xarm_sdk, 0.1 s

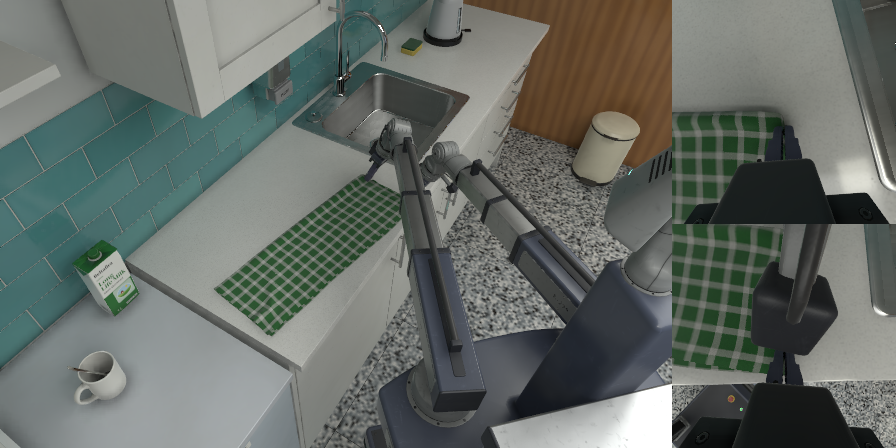R 714 10 16, 25 26 -93, 62 -78 -6, 3. L 840 106 16, 25 26 -93, 62 -78 -5, 3. Camera -328 482 1123, 66 -15 -74, -22 -98 0
right.set_servo_cartesian([713.5, 10.2, 16.2, -176.6, -20.9, 37.0])
right.set_gripper_position(30)
left.set_servo_cartesian([839.9, 106.3, 16.2, -176.6, -20.8, 37.3])
left.set_gripper_position(30)

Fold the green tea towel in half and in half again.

right.set_servo_cartesian([713.5, 10.9, 15.4, -176.6, -20.5, 37.1])
right.set_gripper_position(0)
left.set_servo_cartesian([841.6, 107.8, 15.4, -176.6, -20.9, 37.2])
left.set_gripper_position(3)
